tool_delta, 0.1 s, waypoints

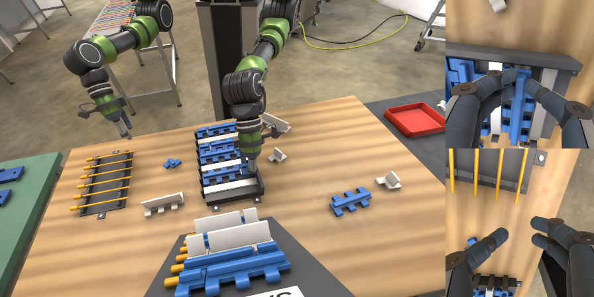R -367 454 478, -4 100 8, -45 -9 89, 27, tips 0 -22 145, 12 21 146, -12 21 146. L 27 501 354, -2 100 9, 17 9 -98, 7, tips 0 13 144, 12 -10 146, -12 -11 147. Base. Camera 576, -8 77 64, 100 10 0

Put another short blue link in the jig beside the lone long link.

R500500500500500500499t500500500i500500500m500500500 L500500502500500500493t500481491i500515493m500516492 B500500500
